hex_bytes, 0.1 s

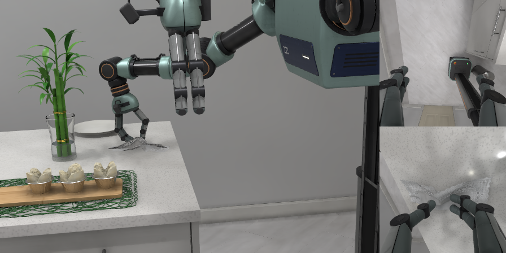R -196 459 1658, 26 97 -5, -95 26 16, 26, tips 0 -22 145, 12 22 146, -12 21 146. L -14 142 740, 0 100 0, -12 0 99, 126, tips 0 75 145, 12 -74 147, -12 -74 147. Camera 1415, -1 25 97, 100 4 0

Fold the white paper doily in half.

822816848800800800CE18008008008008178098008138097FA7FD7FF800800800000800800800800800800800800800
